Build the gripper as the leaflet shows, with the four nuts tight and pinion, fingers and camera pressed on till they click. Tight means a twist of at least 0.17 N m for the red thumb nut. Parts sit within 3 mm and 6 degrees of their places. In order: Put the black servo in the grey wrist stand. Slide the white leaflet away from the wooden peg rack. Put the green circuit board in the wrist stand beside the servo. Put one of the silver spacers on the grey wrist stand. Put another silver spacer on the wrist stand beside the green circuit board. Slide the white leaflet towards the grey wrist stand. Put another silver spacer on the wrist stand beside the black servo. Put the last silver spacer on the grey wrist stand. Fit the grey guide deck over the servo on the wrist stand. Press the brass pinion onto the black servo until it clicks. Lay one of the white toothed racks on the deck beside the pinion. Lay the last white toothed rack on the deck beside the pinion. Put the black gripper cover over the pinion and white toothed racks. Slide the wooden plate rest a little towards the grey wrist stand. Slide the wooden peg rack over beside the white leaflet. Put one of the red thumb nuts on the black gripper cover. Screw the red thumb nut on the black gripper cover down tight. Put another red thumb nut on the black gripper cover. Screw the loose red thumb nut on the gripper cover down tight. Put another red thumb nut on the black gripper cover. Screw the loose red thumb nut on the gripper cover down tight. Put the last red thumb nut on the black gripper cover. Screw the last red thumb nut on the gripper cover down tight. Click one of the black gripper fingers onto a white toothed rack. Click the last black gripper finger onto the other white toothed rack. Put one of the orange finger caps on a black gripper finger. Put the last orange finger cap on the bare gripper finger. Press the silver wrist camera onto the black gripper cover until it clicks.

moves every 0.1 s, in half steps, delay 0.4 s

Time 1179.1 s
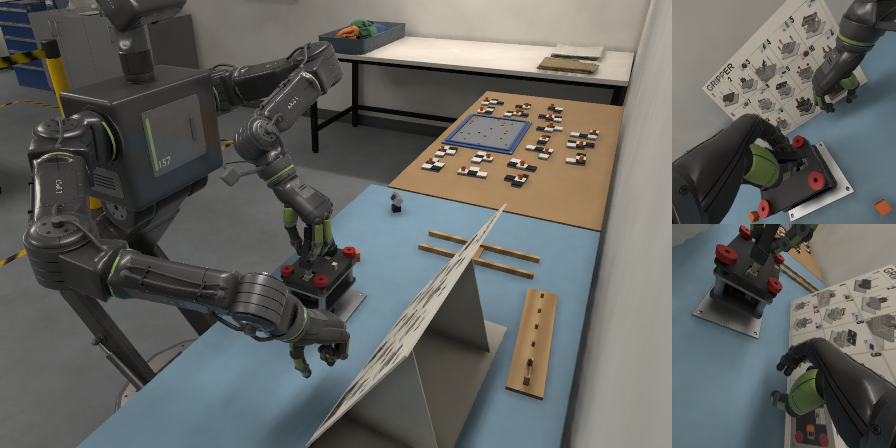C530 R486655397501600500573499568030t515525624i524569625m507569625r490540566l479539560e398597395 L482628440501600500412501547009t516468624i523443625m507444625r490457556l478458551e484564523

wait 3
L501502504499502497500
L502506507497506497500
hold
L501502503
L499504502
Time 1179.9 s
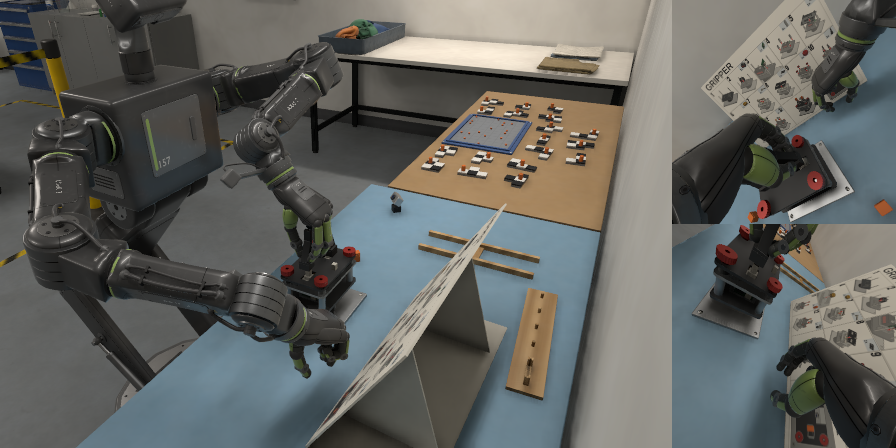C530 R486655396501600500573499568030t515525624i524569625m507569625r490540566l479539560e398597395 L482629440501600500412501547009t516468624i523443625m507444625r490457556l478458551e484564523

L497504501
hold
L499500504
hold
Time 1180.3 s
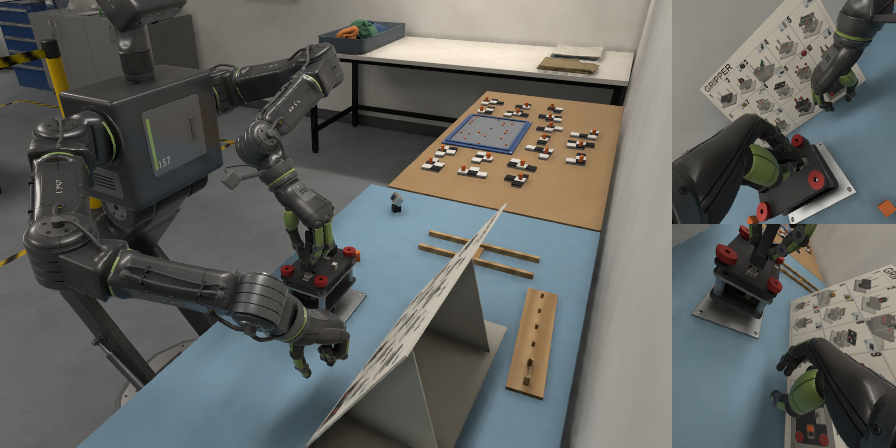C530 R486655396501600500573499568030t515525624i524569625m507569625r490540566l479539560e398597395 L482630440502600499413502549009t516468624i523443625m507444625r490457556l478458551e484565524

hold
hold
hold
hold
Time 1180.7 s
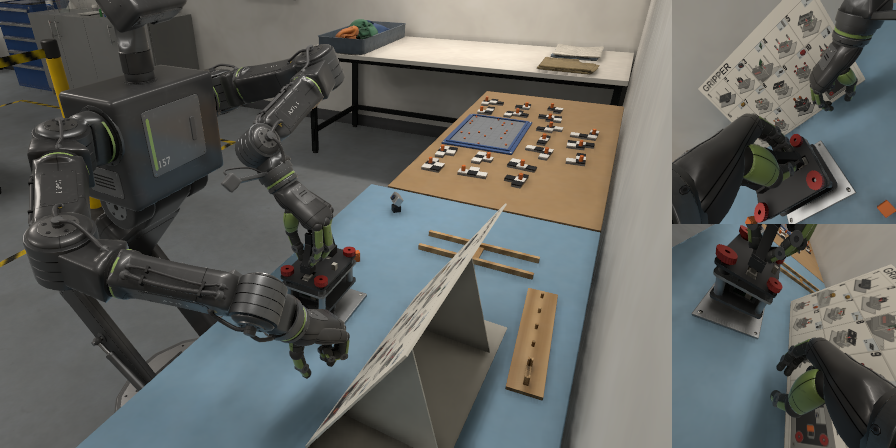C530 R486655396501600500573499568030t515525624i524569625m507569625r490540566l479539560e398597395 L482631440502600499413502549009t516468624i523443625m507444625r490457556l478458551e484565524

L499502502t499488497i500504499m499509496
L499506502t499487497
L499510504e497502495
L499512504t499487496
L499512504
L499516504
L497520503
